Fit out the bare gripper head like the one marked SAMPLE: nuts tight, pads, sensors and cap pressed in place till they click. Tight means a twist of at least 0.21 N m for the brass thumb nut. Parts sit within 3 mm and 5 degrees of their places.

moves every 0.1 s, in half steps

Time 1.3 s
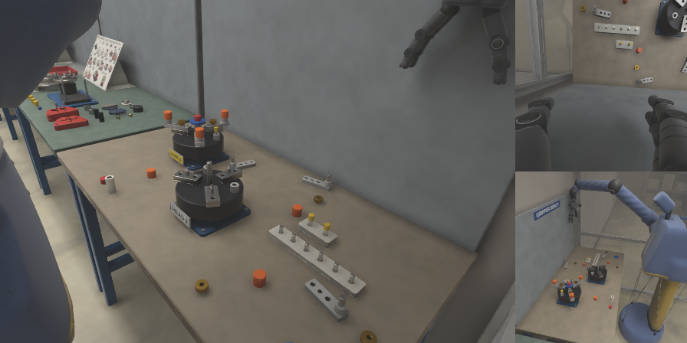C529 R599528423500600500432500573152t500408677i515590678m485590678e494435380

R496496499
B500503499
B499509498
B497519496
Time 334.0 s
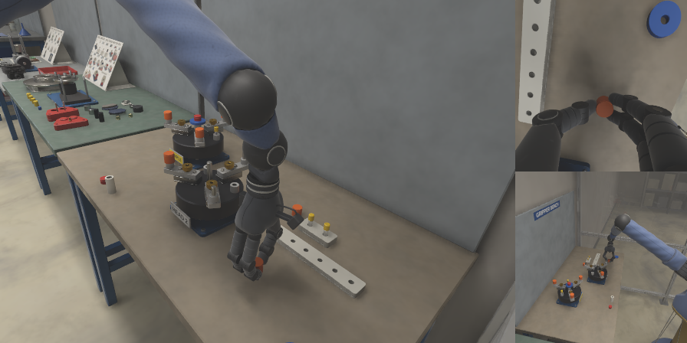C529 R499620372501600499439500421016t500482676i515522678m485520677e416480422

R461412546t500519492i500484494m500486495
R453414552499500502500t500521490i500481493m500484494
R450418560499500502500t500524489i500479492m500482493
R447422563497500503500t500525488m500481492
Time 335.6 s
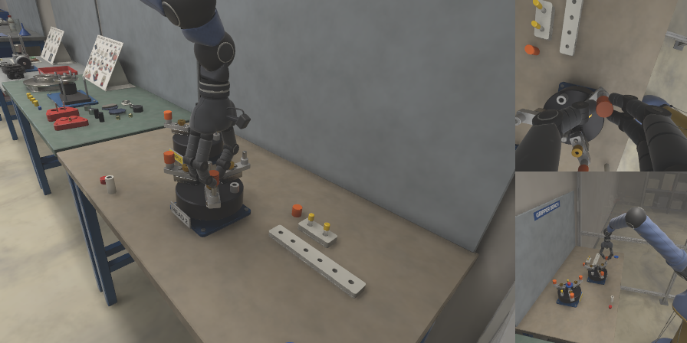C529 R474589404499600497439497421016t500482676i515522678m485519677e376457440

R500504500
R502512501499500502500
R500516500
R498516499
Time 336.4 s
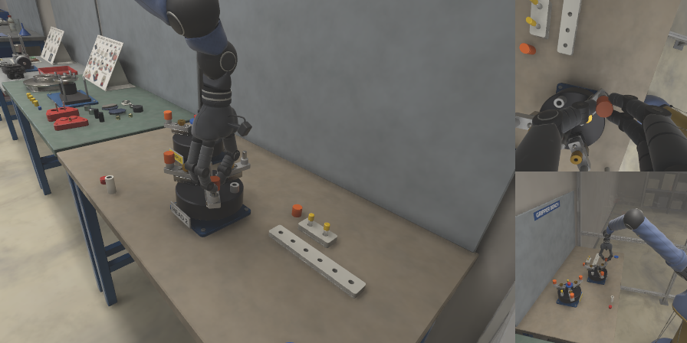C529 R474593404498600496439496421016t500482676i515522677m485519677e378460441

R498512499
R498516499
R498514499
R498512499t500519492i500482494m500485495
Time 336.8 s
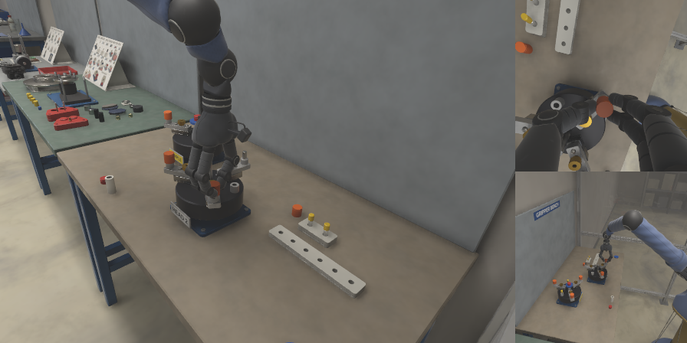C529 R474597404498600496439495421016t500482676i515522677m485520677e380462442

R498514499t500522490i500480493m500483494
R498516499t500524488i500478491m500481492
R500520497
R500518497t500525488i500479492m500481493
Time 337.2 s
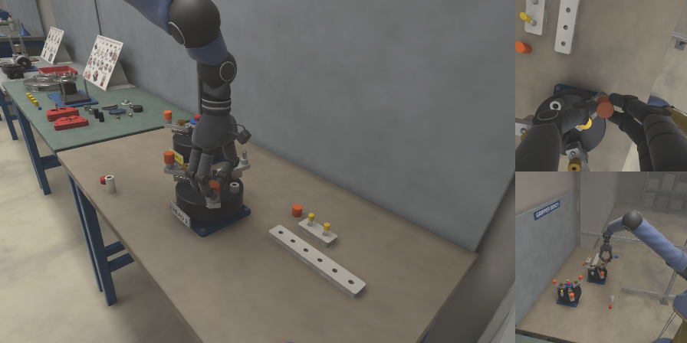C529 R474598404498600496439496421015t500483675i515522677m485520676e380463442

hold
R497508497
R497500497
R497492497
R497486497
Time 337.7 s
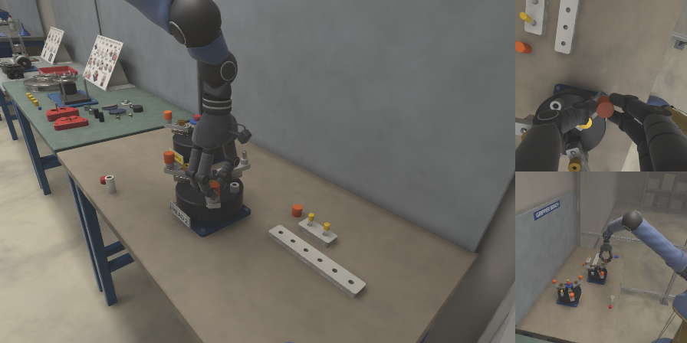C529 R474597404498600496439495421015t500483675i515522677m485520677e380463442

R498486496
R498488496501500498500
hold
hold
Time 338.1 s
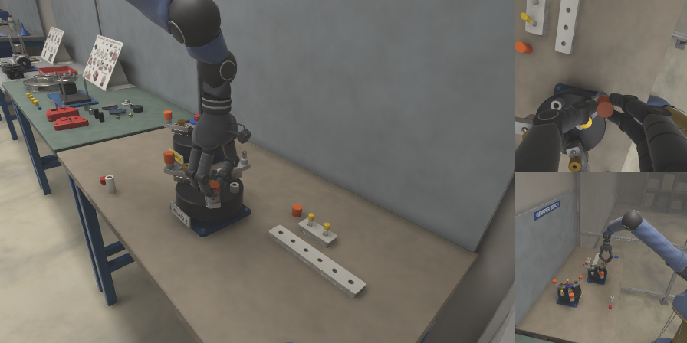C529 R474597404498600497439496421015t500483676i515522678m485520677e380462442

R498486499t500513495i500489497m500490497
Rt500501500i500500501m500500501
Rt500499500i500501500m500501500
Rt500498499i500502499m500502499
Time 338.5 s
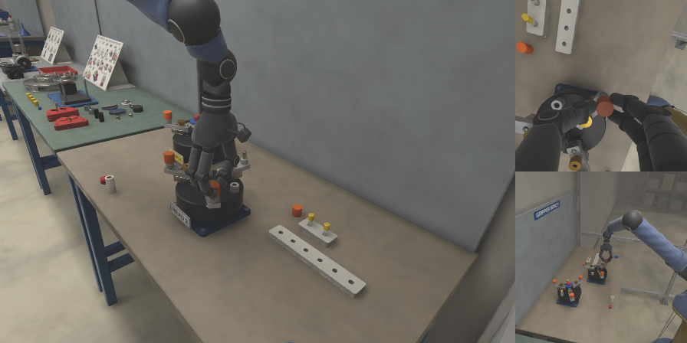C529 R474596404498600497439496421019t500482676i515524679m485522679e379462442

R497490497t500497499i500503499m500503499
R498488499t500490499i500508499m500508499
R501476498t500484500i500511500m500512500e507490485
R507464504500502500500t500487501i500507500m500508500
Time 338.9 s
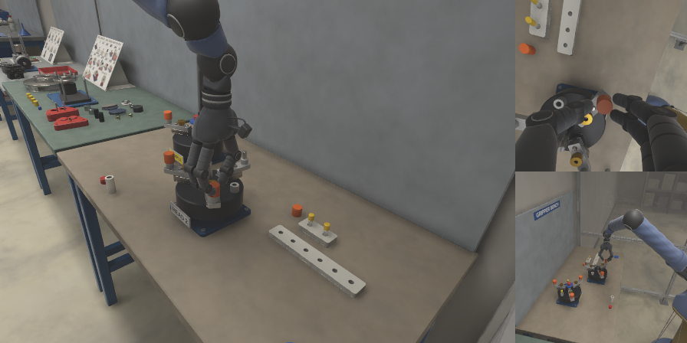C529 R475594404498600496439496421035t500473676i515530678m485529678e379460441

R533460517500504500500t500493501i500503500
R564470533501506498500
R585494542503508500500
R593518547503510500500
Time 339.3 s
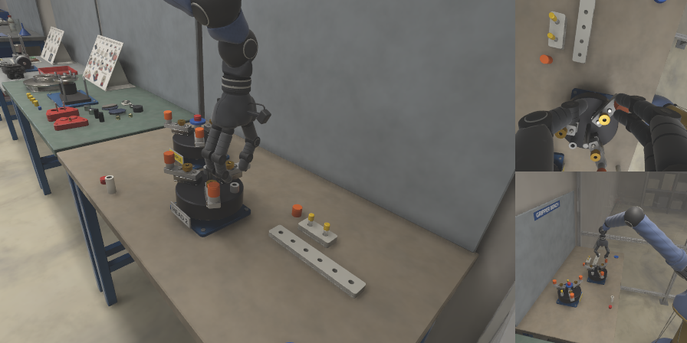C529 R487588411498600497436496423045t500465676i515534678m485533678e385459435

R593534547503508497500
R589540546503508497500e583548470
R585546545503508497500e584552466
R585552542504508495500e584562469
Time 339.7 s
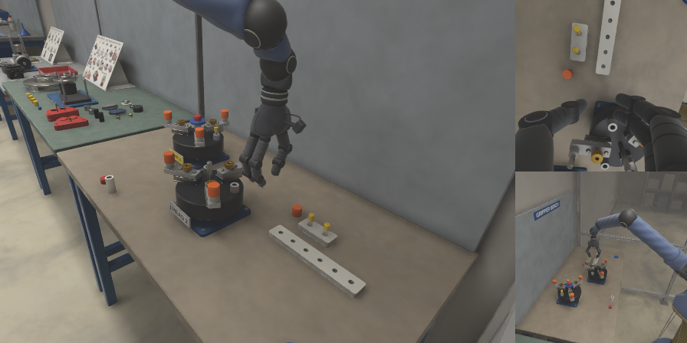C529 R507598421498600497431497428045t500466676i515534678m485533678e402468428

R580560541504508495500
R579564540504508495500
R567570535503506497500
R555570528503506497500
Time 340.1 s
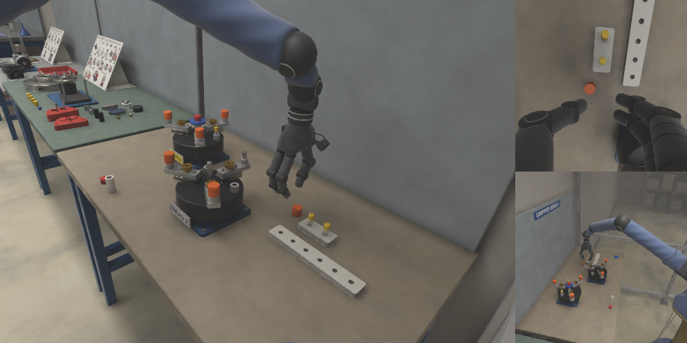C529 R523612430498600498427498431045t500466676i515534678m485533678e417482424

R536556517
R516540509
R502518504
hold
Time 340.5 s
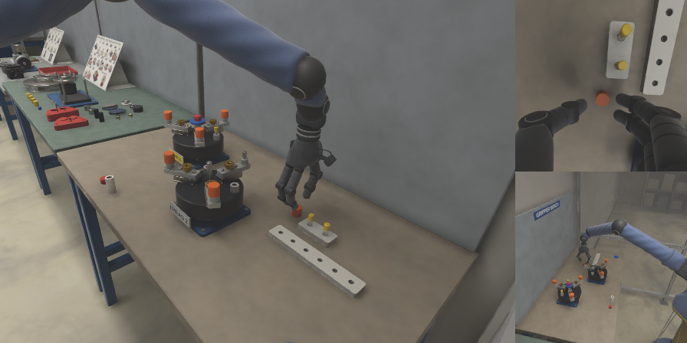C529 R529622433499600499426499432045t500466676i515534678m485533678e422490423

hold
R498512496501500498500t500504500i500497500m500497500
R498528496t500505500i500496500m500496500
R498534496
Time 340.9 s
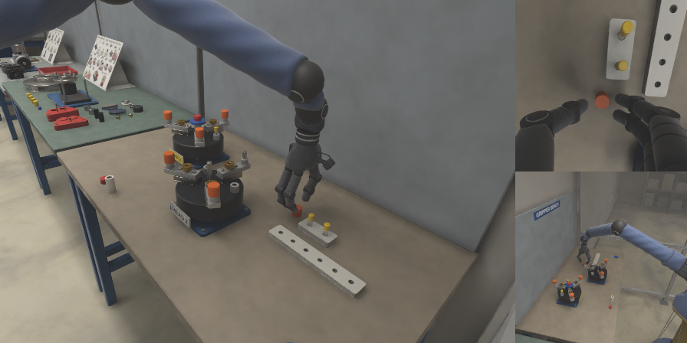C529 R529623432500600500426500432043t500467676i515532678m485532678e423492423

R497526497501500498500t500505500i500496500m500496500
R496518499t500505500i500496500m500496500
R496510499i500496500m500496500
Rt500505500i500496500m500496500
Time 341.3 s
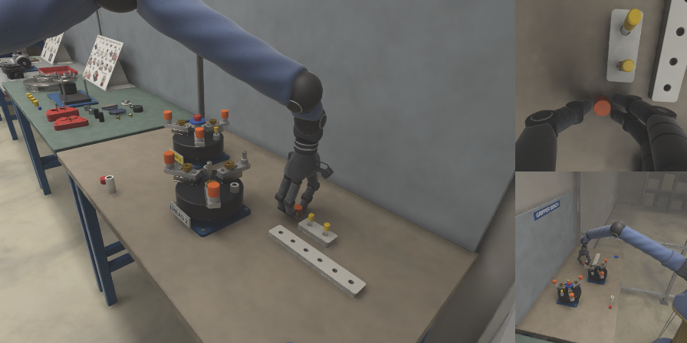C529 R529629432500600500426500432032t500473676i515528678m485527678e423495424

Rt500504500i500496500m500496500
Rt500504500i500496500m500496500
R497496500t500504500i500496500m500496500
Rt500504500i500496500m500496500
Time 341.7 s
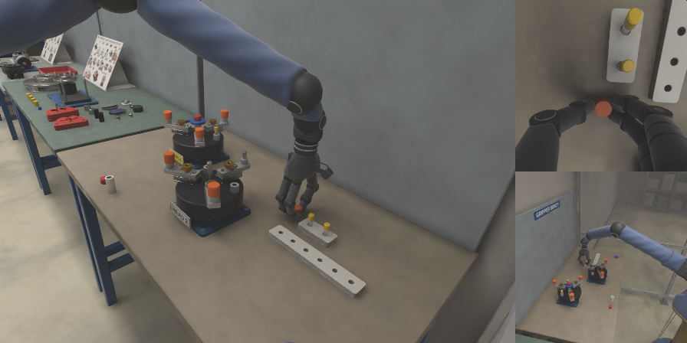C529 R529630432500600500426500432023t500478676i515523678m485523678e423495425

Rt500501500i500496500m500496500
Ri500501500m500501500
Rt500510496i500493498m500493498
Rt500521491i500486495m500486495
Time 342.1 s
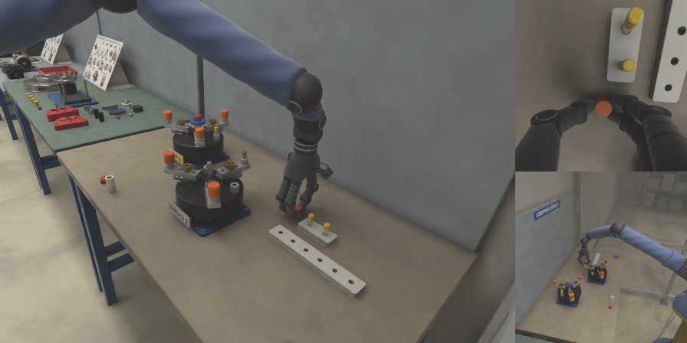C529 R529630432500600500426500432018t500480676i515522678m485520678e423495425

Rt500527487i500479492m500479492
hold
Ri500478491
R496494499m500480492
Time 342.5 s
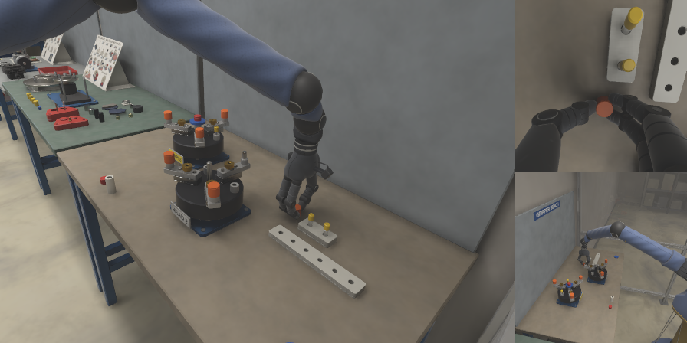C529 R529630432500600500426500432016t500483675i515521678m485520678e423495425

R493480499
R486460504
R468438513
R451422521497500500500
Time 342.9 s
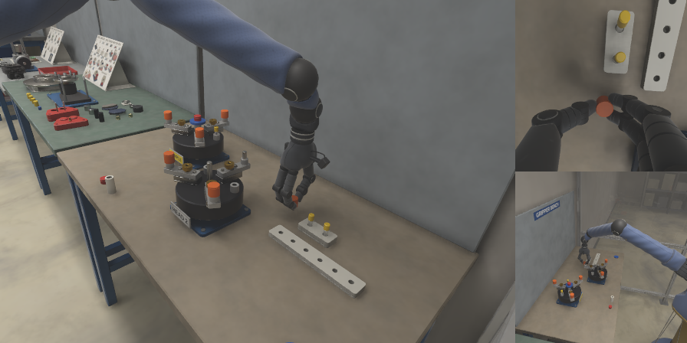C529 R525621434501600500426501432015t500482675i515521678m485519678e419489426

R437412531
R433412536e450440513
R432414534497500503500e451442508
R429416534
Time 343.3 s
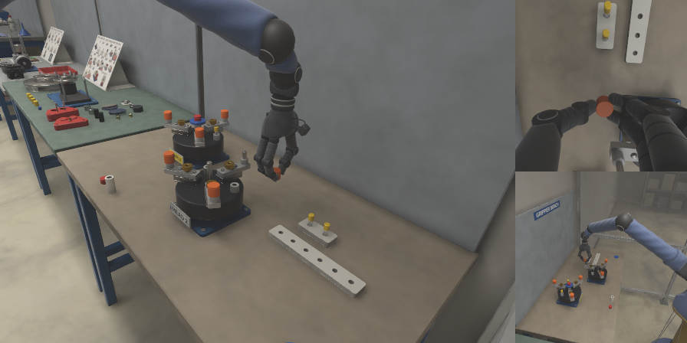C529 R513605440501600499426500433015t500483675i515521678m485519678e405474431

R427420538
R422424539497500503500
R421434538
R426450535
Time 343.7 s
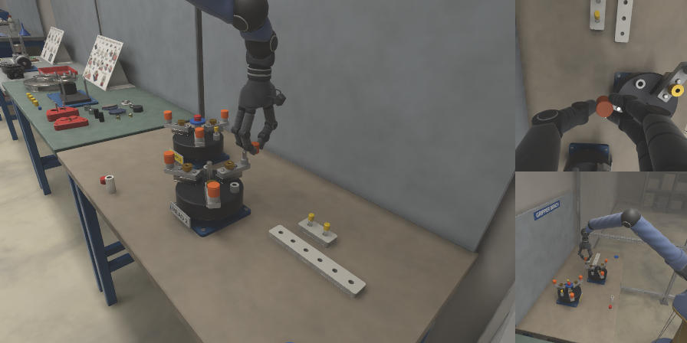C529 R495589450500600498426499433015t500483675i515521678m485519678e389462435

R445482525
R470508514497500503500
R488514505
hold
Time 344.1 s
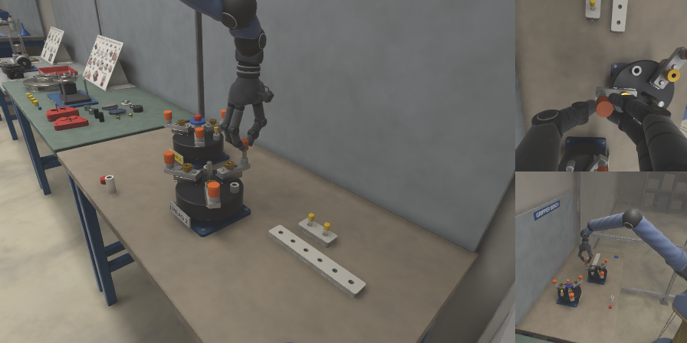C529 R490590453499600497426497433015t500483675i515521678m485519678e383461438

hold
hold
hold
R503504500502500501500
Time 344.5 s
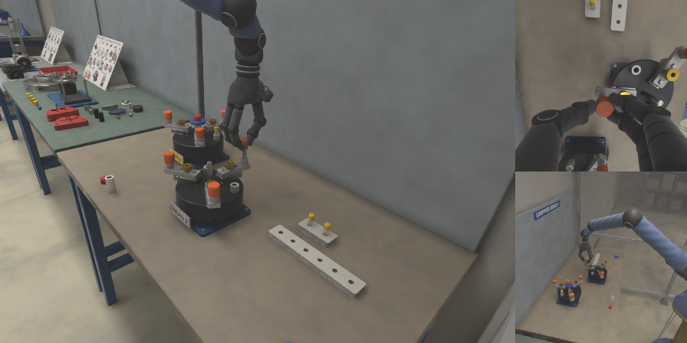C529 R489590453498600497426497433015t500483675i515521678m485519678e383460438

R506512500
R504518498500500503500
R500516500
hold
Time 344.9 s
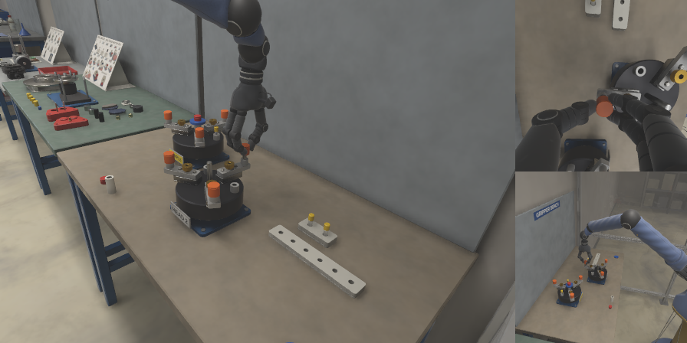C529 R490594453497600497426496433015t500483675i515521678m485519678e387463438

R496498499501500498500t500523489m500479491
hold
hold
R498504499
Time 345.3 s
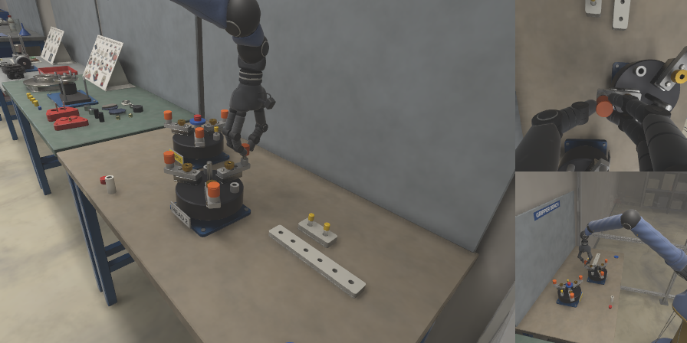C529 R490594453497600498426496433015t500482675i515521677m485519677e386463438

R498512499
R498514499
R497512497
R496512499
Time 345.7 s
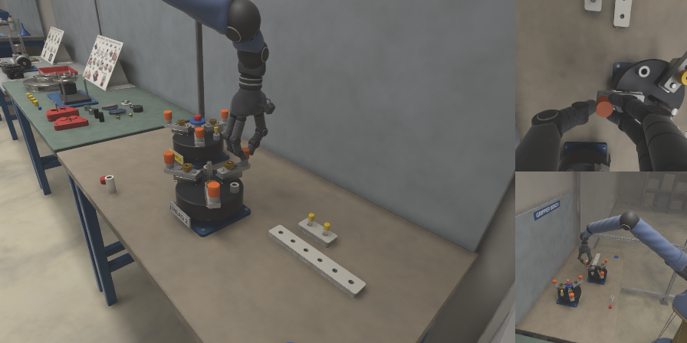C529 R490597453497600498426496433015t500482675i515521677m485519677e387465439

R497514500
R498518499
R498522499
R497522500t500525488i500480492m500481492
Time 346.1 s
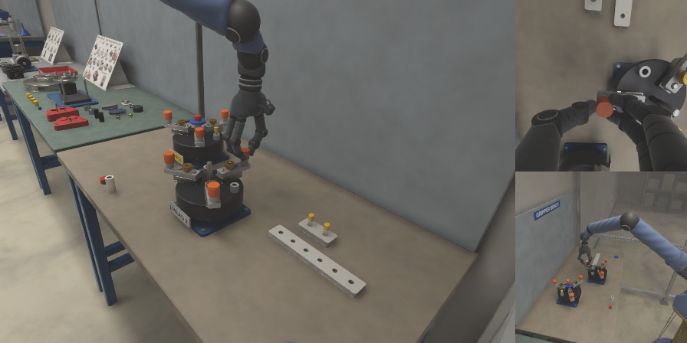C529 R490598453497600498426496433015t500483675i515521677m485519677e388466440

hold
R496512499
R497502497
R497496497e508500491
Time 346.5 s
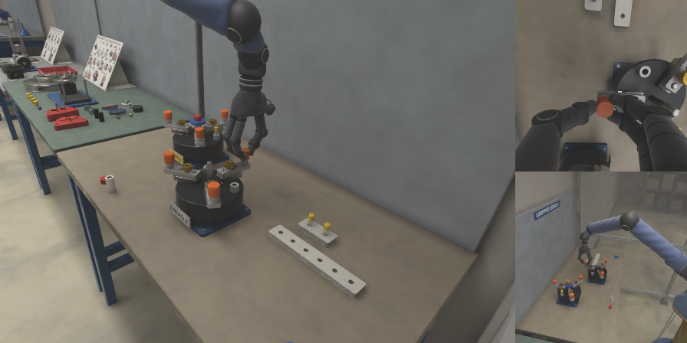C529 R491598453497600497426496433015t500483675i515522677m485520677e388466439

R496490499
R496488499
hold
hold
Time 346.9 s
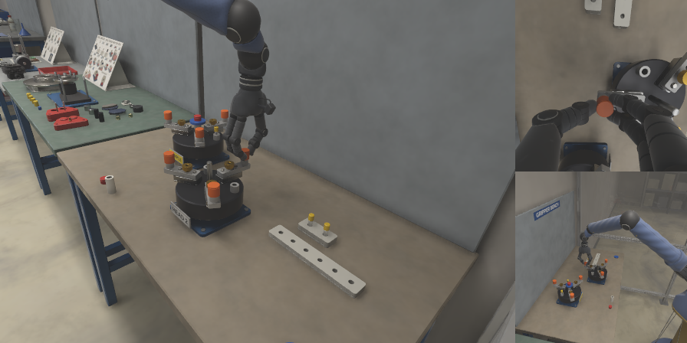C529 R491597453497600497426496433015t500483675i515522677m485520677e387464438

R496488499t500512495i500489497m500490497
Rt500500499i500499500m500499500
Rt500499500i500501500m500501500
R496488499t500498500i500502500m500502500
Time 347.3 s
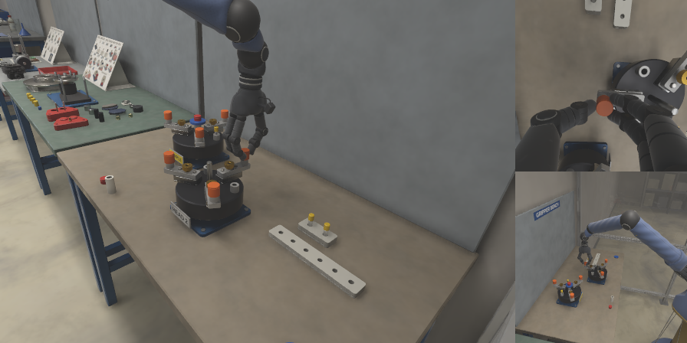C529 R490597453497600498426496433020t500481675i515524678m485521678e387464438

R497488497t500497499i500503499m500504499
R498488496
R502478494i500502499m500502499
R510466488500498500500t500496500i500501500m500501500
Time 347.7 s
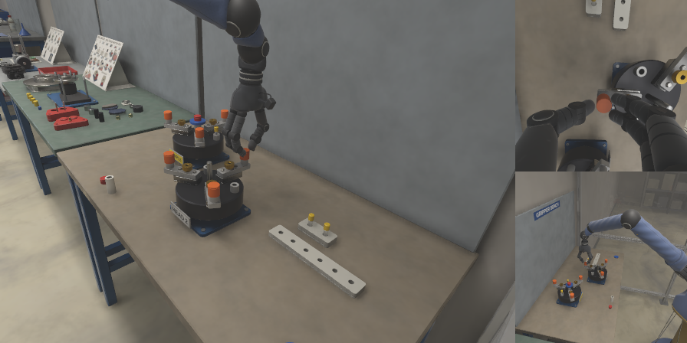C529 R491593453497600498426496432025t500478674i515526677m485524677e386463437

R535470464500496500500t500495502i500500501m500501501
R562484442501492498500m500502501
R578508429501490498500t500497502
R582524428501490498500
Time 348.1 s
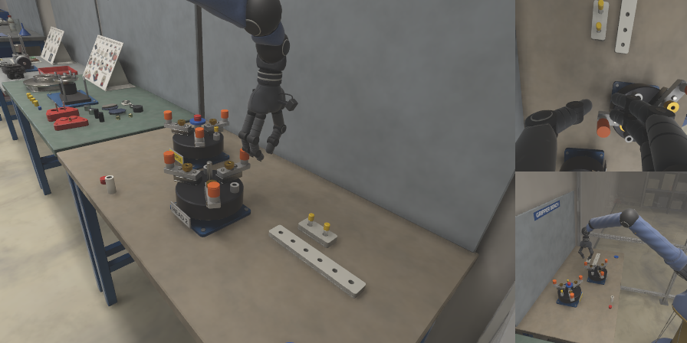C529 R504592441498600498430497428031t500473677i515526678m485526678e395465431

R580536426503490497500t500499500
R577542427503490497500
R574546431503492497500
R572552433501492496500
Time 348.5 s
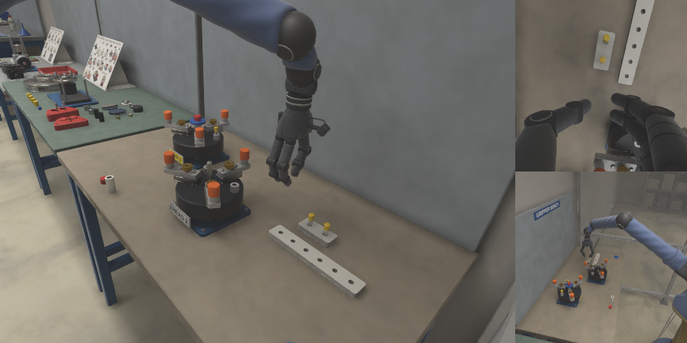C529 R522602426499600499435499424031t500472676i515526678m485526678e411475424

R568556437501492496500e576564457
R558556447503494497500e570564457
R539548463503496497500e553556471
R520538480
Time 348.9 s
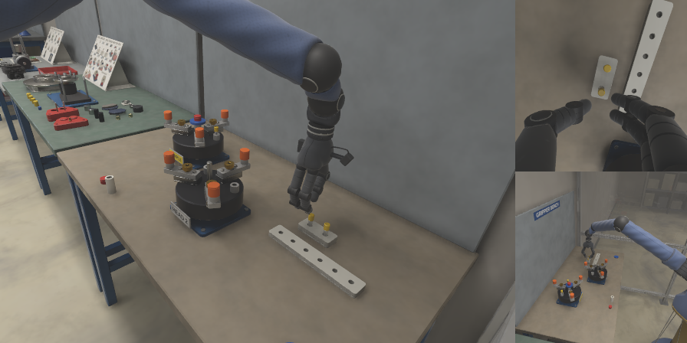C529 R533613417499600500439499421031t500472676i515526678m485526678e424486417

R504516495
R497502497
hold
hold
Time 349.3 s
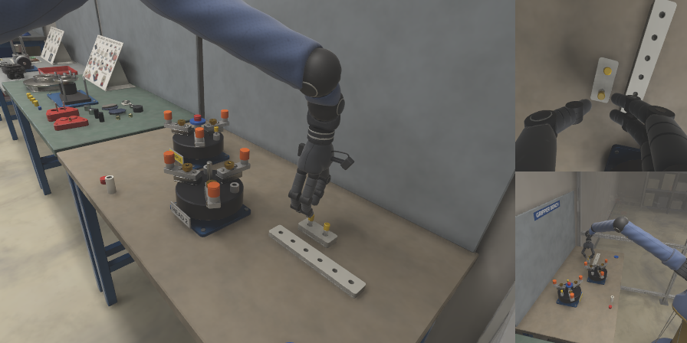C529 R533615416500600500439500421031t500472676i515526678m485526678e425487417

R497514497t500504500i500496500m500497500
R497528497i500495500m500496500
R498530499t500504500
R498522499500498500500t500504500i500495500m500496500
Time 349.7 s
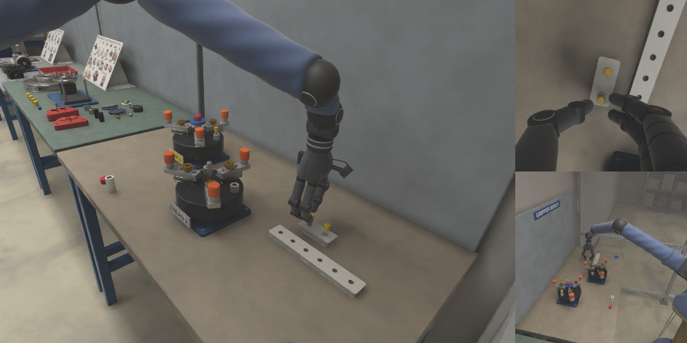C529 R534621416500600500439500421024t500476676i515522678m485523678e426490417

R497516497t500504500i500495500m500496500
R497510497t500504500i500495500m500496500
Rt500504500i500495500m500496500
Rt500504500i500495500m500496500
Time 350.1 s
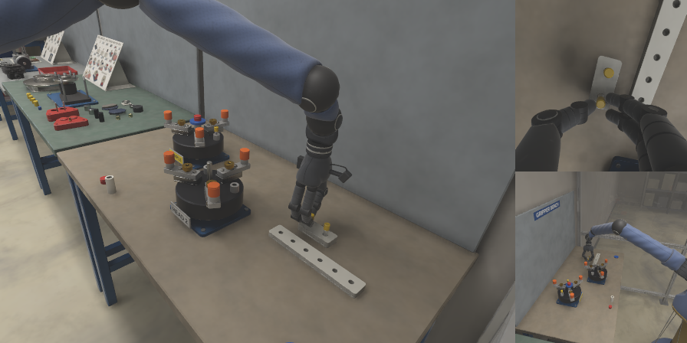C529 R534624416500600500439500420014t500481676i515516678m485518678e427493418

Rt500504500i500495500m500496500
Rt500504500i500495500m500496500
Rt500499500i500500499m500496500
Rt500499500m500496501
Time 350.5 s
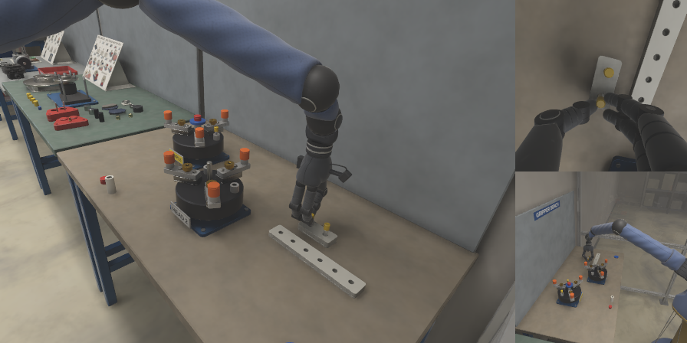C529 R533624416500600500439500420009t500482677i515514678m485514678e427492418

Rm500496501
Rm500495500
Rt500501500i500501501m500497500
Rt500504499i500498500m500498499
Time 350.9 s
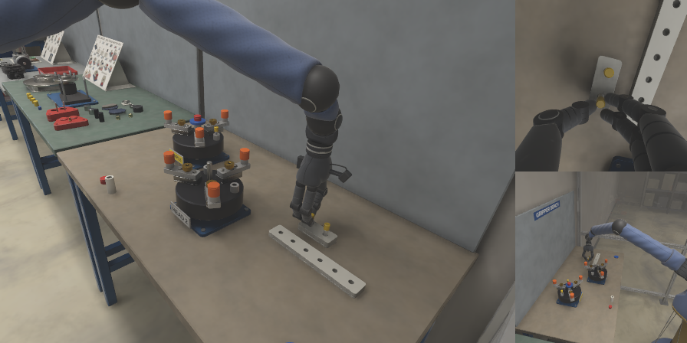C529 R533624416500600500439500420008t500482677i515516678m485509678e427492418

Rt500507498i500496499m500497498
Ri500495498
Ri500495498m500497499
Ri500494498
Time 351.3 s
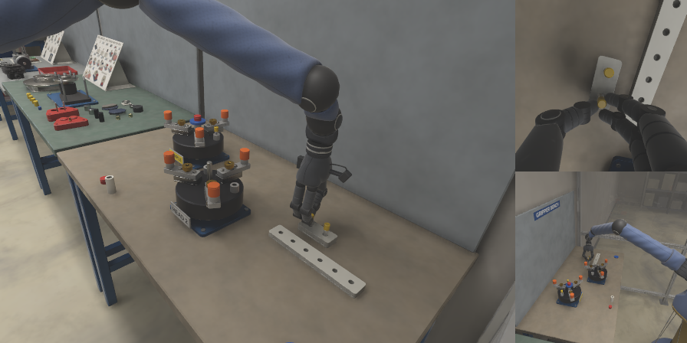C529 R534624416500600500439500420003t500485676i515515678m485507677e427492418

R496494499
R496480499
R494462500
R476444503498492499500
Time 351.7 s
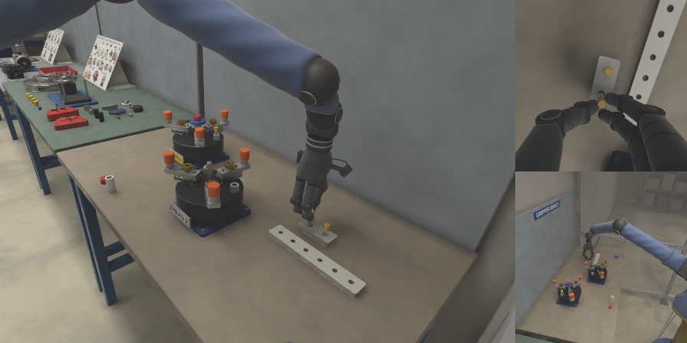C529 R533619416500600500440500420003t500485676i515515678m485506677e425490418

R452436507497480500500
R426434516497470500500
R409440518494466500500e430466561
R398446522494462500500
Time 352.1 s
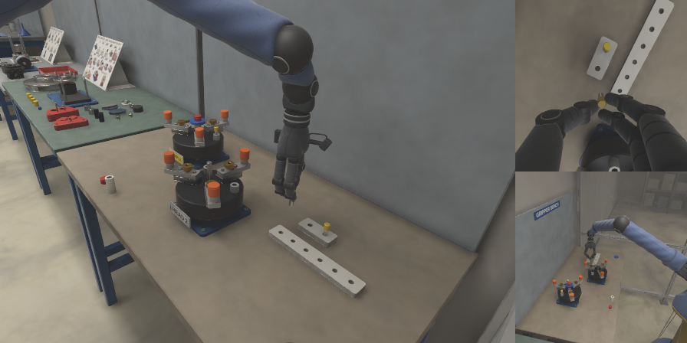C529 R517606420502600498459498409003t500485676i515515678m485506677e411481429

R394452520494460500500
R394458520494460500500
R394464520493460502500
R397472520493462502500e414498561
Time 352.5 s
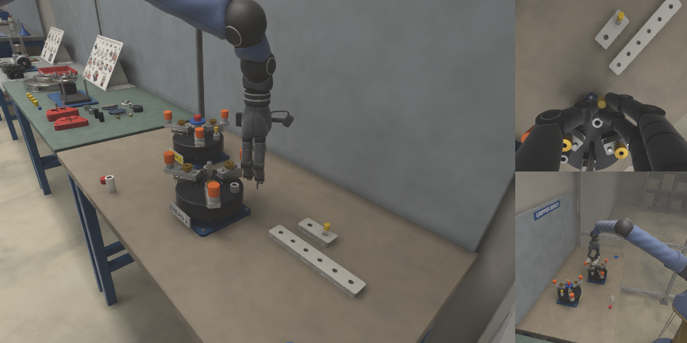C529 R495598424504600495487495401003t500485676i515515678m485506677e389476446

R405480519494466500500
R426492513497474500500
R452502507499482502500
R479506500
